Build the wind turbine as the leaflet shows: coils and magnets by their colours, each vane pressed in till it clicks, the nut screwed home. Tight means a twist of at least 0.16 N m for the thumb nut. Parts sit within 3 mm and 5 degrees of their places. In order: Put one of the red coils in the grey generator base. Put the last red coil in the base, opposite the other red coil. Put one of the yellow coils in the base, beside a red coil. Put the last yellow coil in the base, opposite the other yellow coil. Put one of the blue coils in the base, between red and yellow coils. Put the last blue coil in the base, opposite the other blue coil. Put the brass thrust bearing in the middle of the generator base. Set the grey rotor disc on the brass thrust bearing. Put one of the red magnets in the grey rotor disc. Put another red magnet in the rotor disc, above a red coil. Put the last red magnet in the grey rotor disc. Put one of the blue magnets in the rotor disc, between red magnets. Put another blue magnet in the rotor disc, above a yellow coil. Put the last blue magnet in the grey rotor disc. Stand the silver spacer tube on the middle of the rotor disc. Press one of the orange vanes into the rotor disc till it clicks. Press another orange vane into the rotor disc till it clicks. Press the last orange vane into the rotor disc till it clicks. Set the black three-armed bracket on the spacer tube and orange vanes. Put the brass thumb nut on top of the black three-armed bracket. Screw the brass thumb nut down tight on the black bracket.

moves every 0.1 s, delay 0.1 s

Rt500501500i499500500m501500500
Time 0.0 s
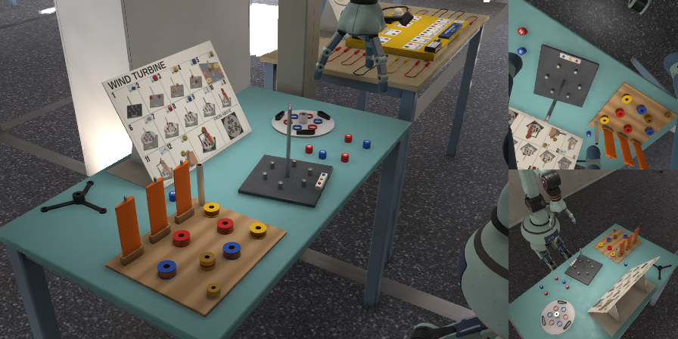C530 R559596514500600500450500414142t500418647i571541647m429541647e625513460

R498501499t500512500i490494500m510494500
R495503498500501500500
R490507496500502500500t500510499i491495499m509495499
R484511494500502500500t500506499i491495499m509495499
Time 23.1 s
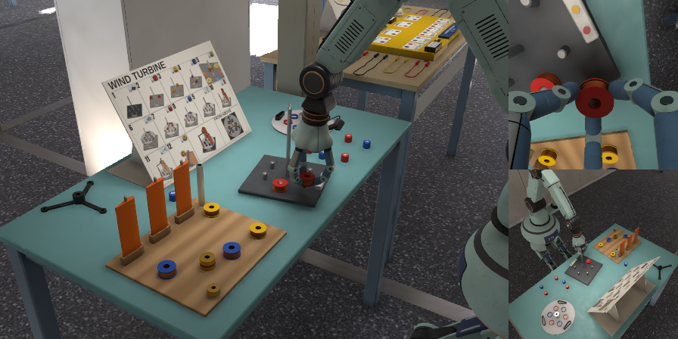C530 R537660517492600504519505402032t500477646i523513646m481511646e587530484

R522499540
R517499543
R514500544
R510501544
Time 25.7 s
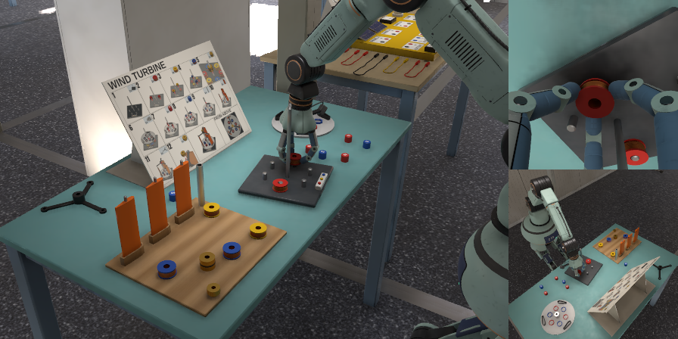C530 R531669555493600504519505402031t500477646i523513646m481511646e580548505

R500504500
R500504500
R500504500
R500504500
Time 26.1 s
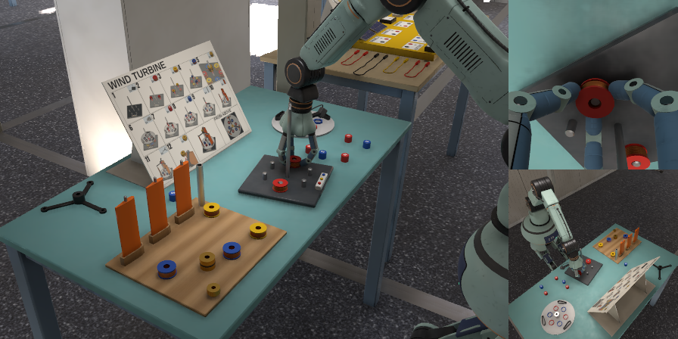C530 R531671554493600504519505402031t500477646i523513646m481511646e579549506

hold
hold
hold
Rt501509496i487494494m512494494
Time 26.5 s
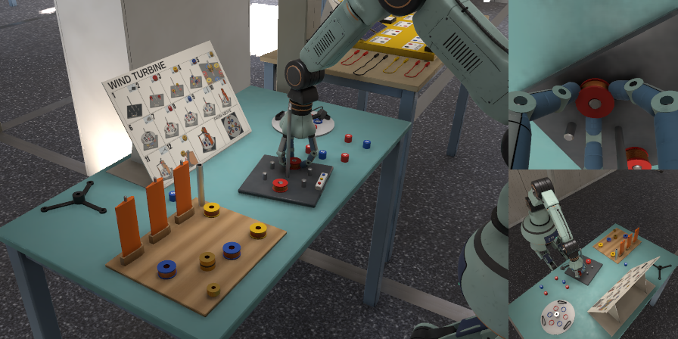C530 R531672554493600504519505402031t500477646i523513646m481511646e579549506

Rt500503499i495498499m504498499
Rt500499500i501500500m499500500
Rt500497500i503501500m498501500
Rt500495500i504502500m496502500
Rt500492500i506504500m492505500
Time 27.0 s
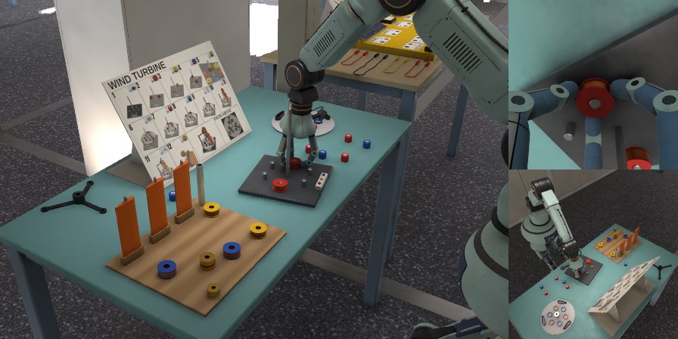C530 R531672554493600504519505402037t500474647i525514646m479512647e579549506

Rt500494500i503502500m493504500
Rt500497500i500501500m496502500
hold
hold
R501496500
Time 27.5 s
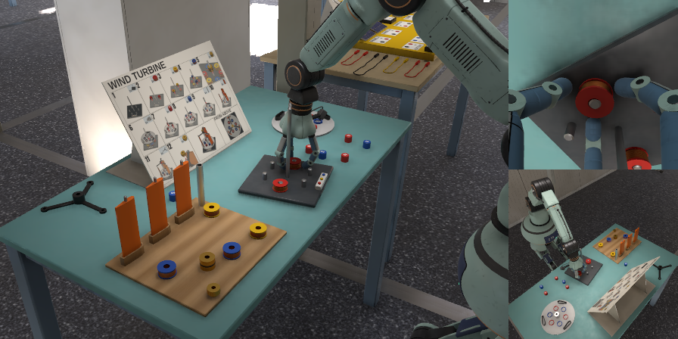C530 R531672554493600504519505402049t500468647i528516646m472516647e579549506

R501491500
R501483501
R503478502
R515478506
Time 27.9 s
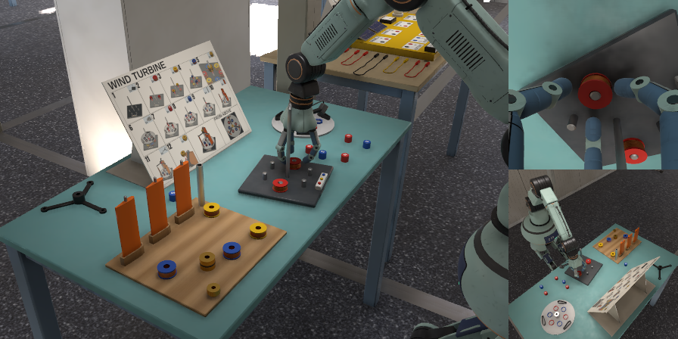C530 R531666555493600504519506402048t500468647i528516646m472516647e580547505

R527481508
R534488495
R533495478
R524498465
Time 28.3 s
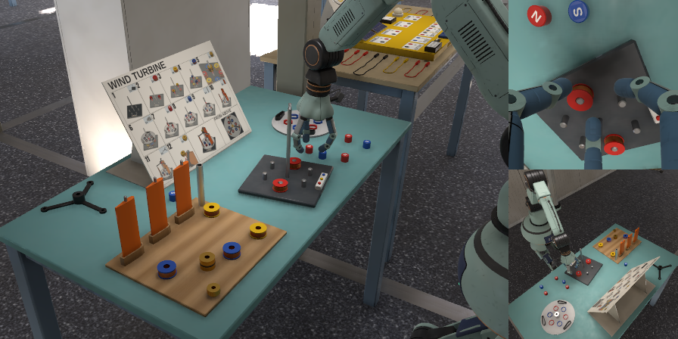C530 R543660554492600504519506402048t500468647i528516646m472516647e587540502

R513499459
R500499457
R491499457
R485500457
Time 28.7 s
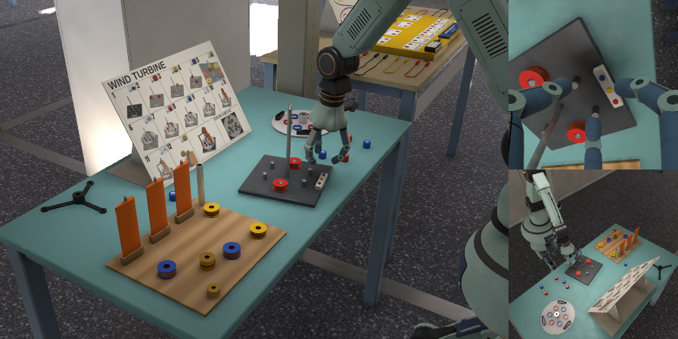C530 R547659536492600505519506402048t500468647i528516646m472516647e591532493

R482500458
R480501460
R477501461498500499500
R473500463498500498500
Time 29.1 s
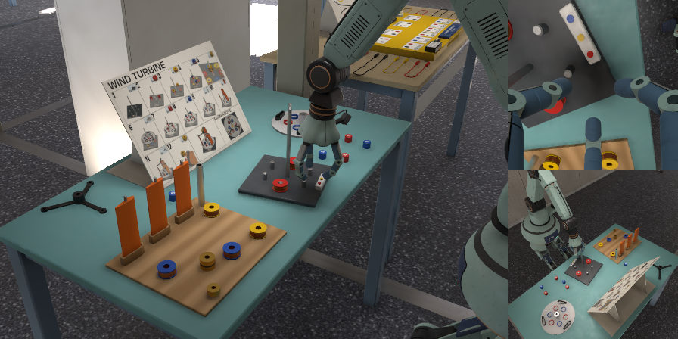C530 R539659518493600504519506402048t500468647i528516646m472516647e589529485

R471500466498501498500
R470501466498501498500
R470501466
R469501466498500499500
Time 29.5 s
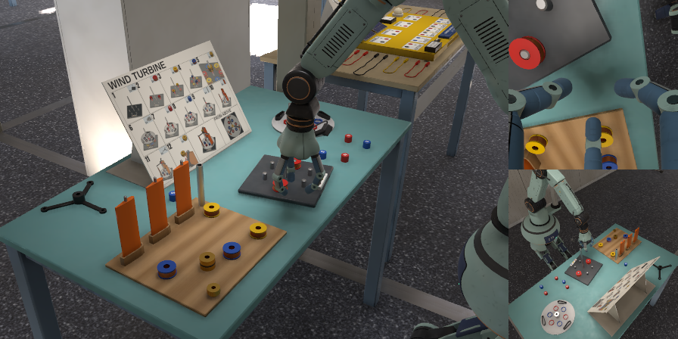C530 R526659502497600502518503402048t500468647i528516646m472516647e583531480

R469501467498501498500
R470501469
R471504470498501499500
R477510476
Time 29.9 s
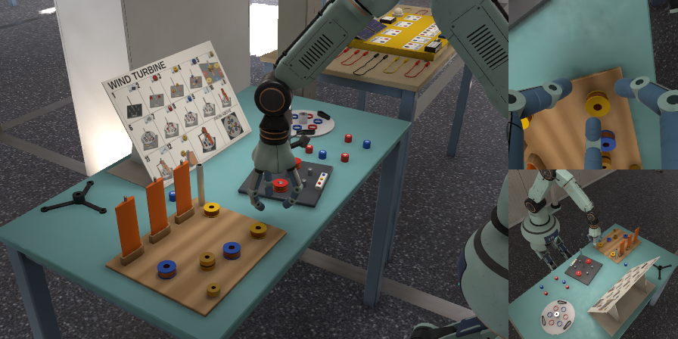C530 R513660488499600501517501401048t500468647i528516646m472516647e575536475

R484516484
R490514491
R495510495
hold
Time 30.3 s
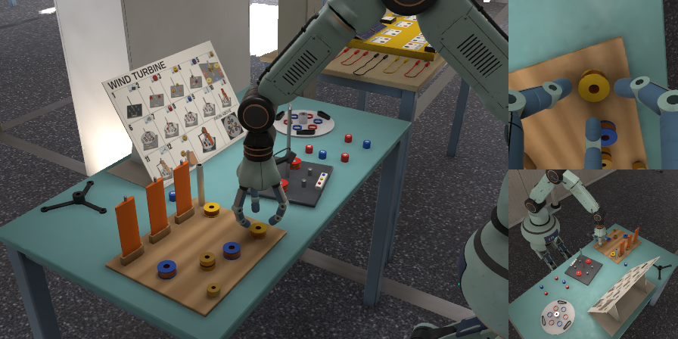C530 R507665482500600500516500401048t500468647i528516646m472516647e568541473

R499501500
hold
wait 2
R501502500
R501505500
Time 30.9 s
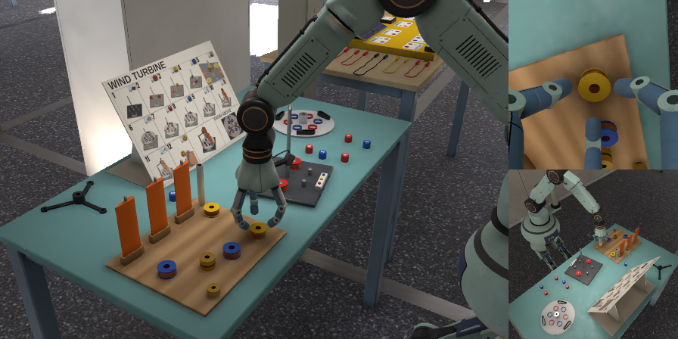C530 R506666481500600499516500401048t500468647i528516646m472516647e568542473

R500506500
R500506500
R500506500
R500506500
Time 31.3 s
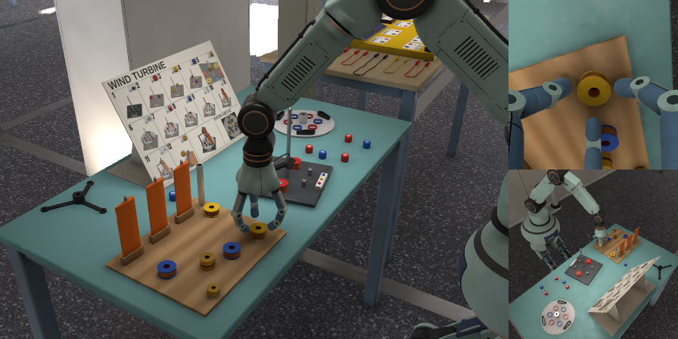C530 R506668481499600499516500401048t500468647i528516646m472516647e567543473

R500505500
R501505500
R501506500
R500506500
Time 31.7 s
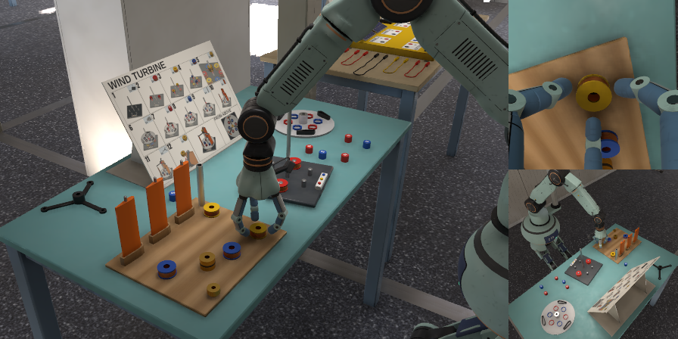C530 R507671481500600499516500401048t500468647i528516646m472516647e566545473

R500505500
R501503500
hold
R500500500
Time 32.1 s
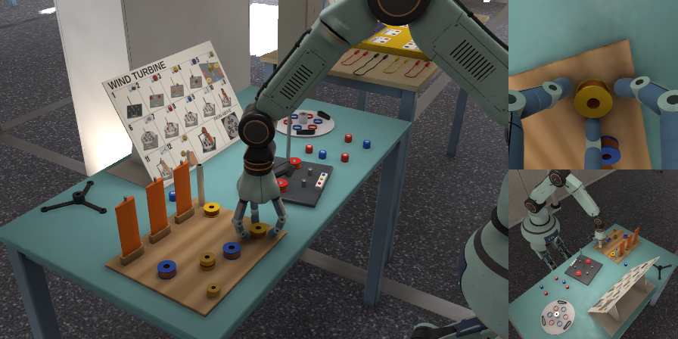C530 R507673481500600499516500401048t500468647i528516646m472516647e565546473

hold
Rt500505500i496497500m505497500
hold
Rt500505500m505497500
Rt500505500i496498500m505497500
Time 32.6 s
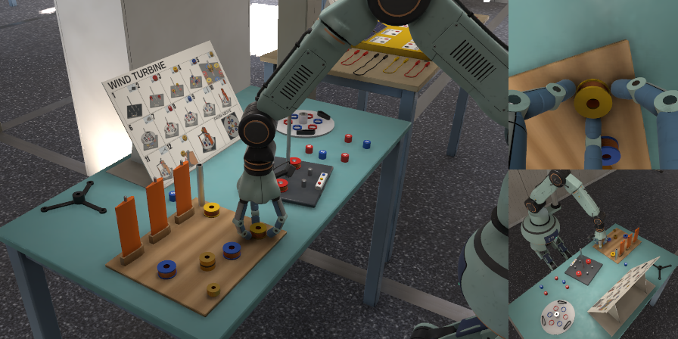C530 R507673481499600499516500401040t500472647i524514646m476514647e565546473

Rt500505500i496498500m505497500
Rt500502500i496498500m505497500
Rt500503499i497498499m504497498
Rt500508497i491495496m510494495
Rt500513495i485492493m516491492
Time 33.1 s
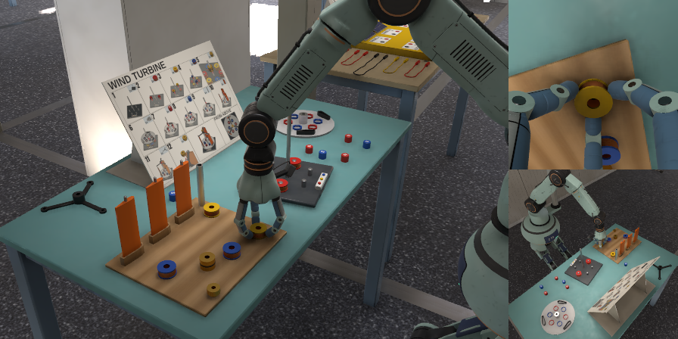C530 R507673481499600499516500401034t500475647i522513647m479512647e565546473

Rt500514494i484491492m517490491
hold
R500499500t500509496i490494495m512492494
R500496500i490494496
R500491500
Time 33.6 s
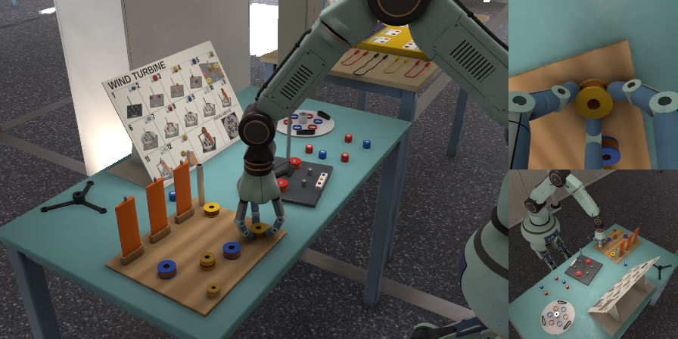C530 R507673481500600499516500401032t500476646i521512646m480512647e565546473

R500483500
R499477504
R497478516t500511496i488493494m513491493
R494482530t500512495i486492493m515490492
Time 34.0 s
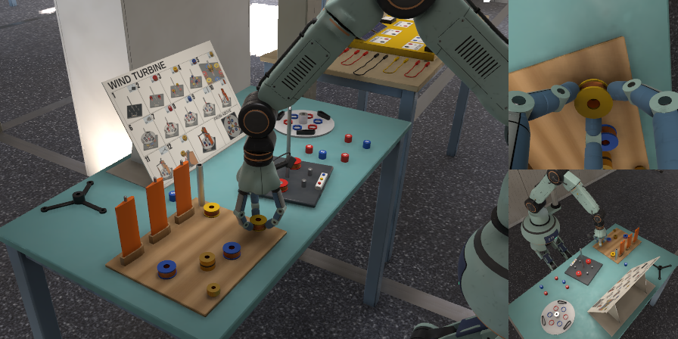C530 R507666482499600499516500401032t500476646i521512646m480512647e568542473

R492490539t500513495i484492493m516489492
R491495543i485492493
R492497544
R492497544m516489491
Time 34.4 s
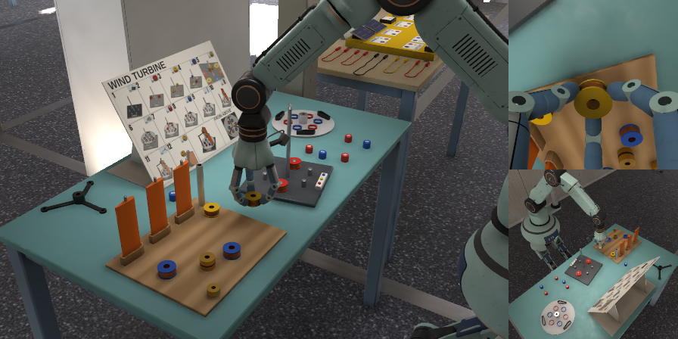C530 R503661498500600499516499401032t500476646i521512646m480512647e568543479

R494497544
R495497544
R498497544
R501498545
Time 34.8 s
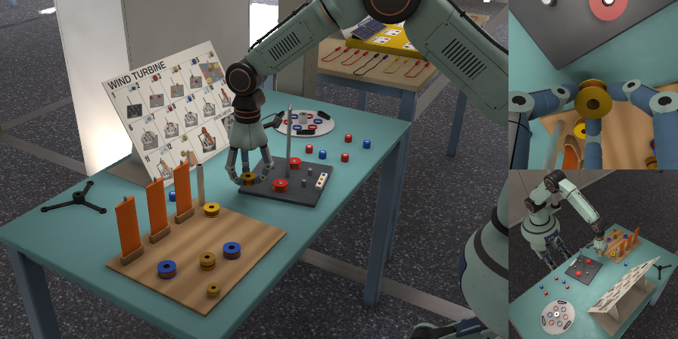C530 R500660517500600499516499401032t500476646i521512646m480511647e567549488

R503499545
R504500544
R508500544
R513501542
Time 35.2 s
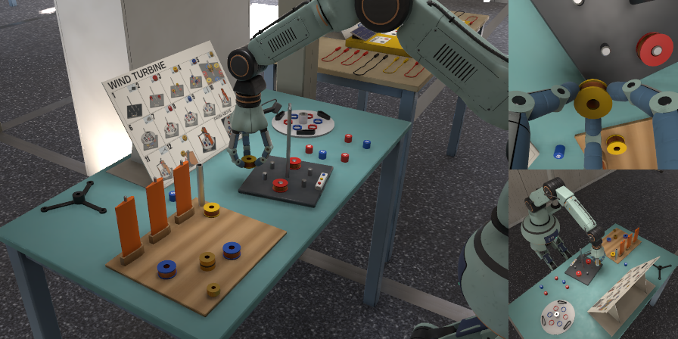C530 R501659537500600499516499401032t500476646i521512646m480511647e567555497

R520503536501500500500
R526505529
R526508514
R521511501
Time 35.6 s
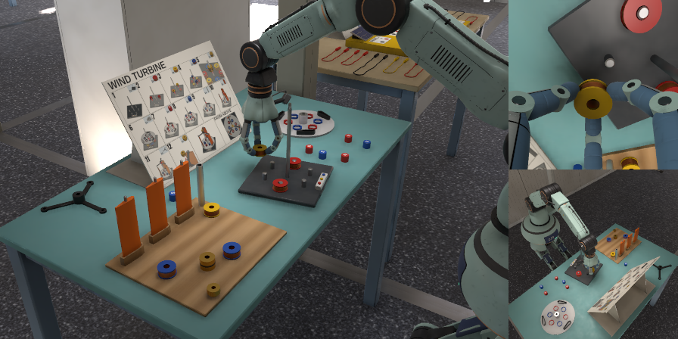C530 R510661553500600499516499401032t500476646i521512646m480511647e570558505

R513510495
R507507494
hold
hold
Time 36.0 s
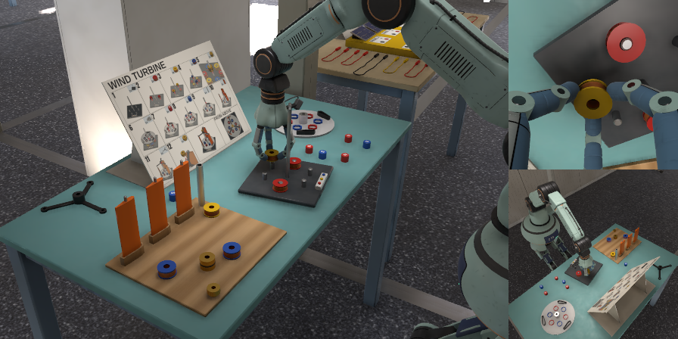C530 R516665552500600500516500401032t500476646i521512646m480511647e572555505

R500500500500500499500
hold
hold
hold
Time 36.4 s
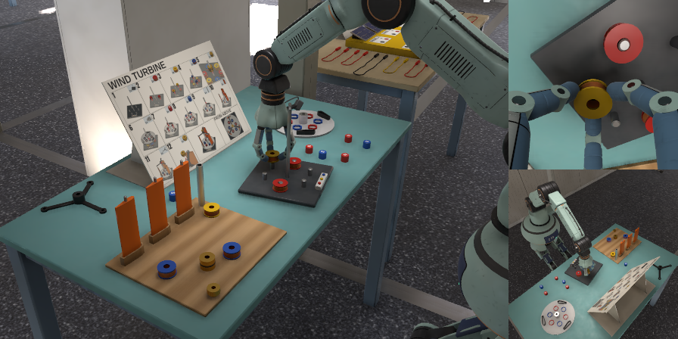C530 R516665552500600500516500401032t500476646i521512646m480511647e572555505

hold
R500501499
R500503499
R500505499
R500505499
R500505500
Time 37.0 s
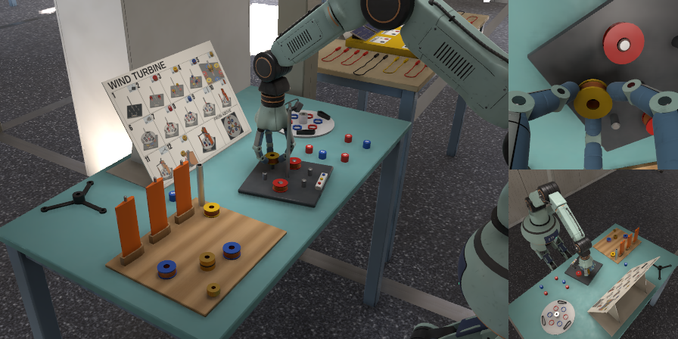C530 R516667552500600500516500401032t500476646i521512646m480511647e572556505

R500505500
R500505500
R500505500
R500505500
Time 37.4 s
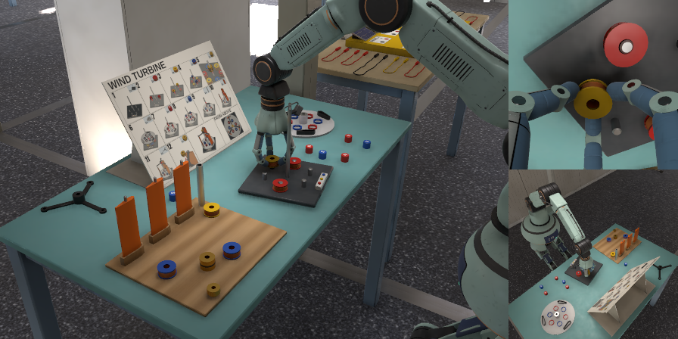C530 R516669552501600500516500401031t500476646i521512646m480511647e571557505

R499505500
R499505500
R500505500i486491494m515488492
R500504500
